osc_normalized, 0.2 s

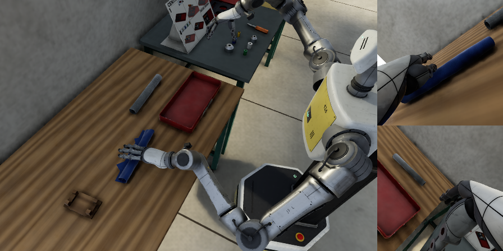R 538 -378 1069, 0 0 -100, 100 0 0, 104, tips 9 -10 133, 25 112 135, 7 113 135, -11 113 131. L 766 210 815, 42 -4 -91, -90 9 -42, 39, tips 30 -105 101, 29 -155 105, 5 -165 110, -19 -157 106. Base. Camera 534 756 1803, 7 -62 -78, -98 -17 5

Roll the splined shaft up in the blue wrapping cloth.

[0.000, 0.000, 0.000, 0.000, 0.000, 0.000, -1.00, 0.000, 0.000, 0.000, 0.000, 0.000, 0.000, 0.000, 0.000, 0.000, 0.000, 0.000, 0.000, -0.009, 0.004, -0.028, 0.000, 0.000, 0.000, 0.23, 0.000, 0.000, 0.000, 0.000, 0.000, 0.000, 0.000, 0.000, 0.000, 0.000, 0.000, 0.000, 0.000, 0.000, 0.000]
